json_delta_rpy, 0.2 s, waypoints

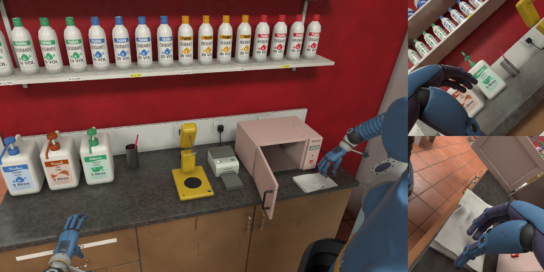R 184 -833 907, 0 0 -100, 72 69 0, 40, tips 15 14 145, 23 69 142, 6 69 142, -11 70 137. L 938 119 926, 42 -64 -65, -35 54 -76, 116, tips 15 27 139, 23 -111 142, 6 -111 142, -10 -112 137. Camera 176 569 1821, 42 -76 -50, -87 -49 3

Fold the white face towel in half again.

{"right": {"position": {"x": -0.5, "y": -1.7, "z": -3.7}, "rotation": {"roll": 0.0, "pitch": 0.1, "yaw": 3.1}, "thumb": {"thumb_x": 0.1, "thumb_y": 0.0, "thumb_z": 0.0}, "index": {"index_x": -0.2, "index_y": 0.9, "index_z": 0.0}, "middle": {"middle_x": 0.0, "middle_y": 0.6, "middle_z": 0.1}, "ring": {"ring_x": 0.0, "ring_y": -0.1, "ring_z": 0.0}}, "left": {"position": {"x": 0.2, "y": 0.6, "z": 0.0}, "rotation": {"roll": -0.1, "pitch": 0.2, "yaw": 0.0}}}
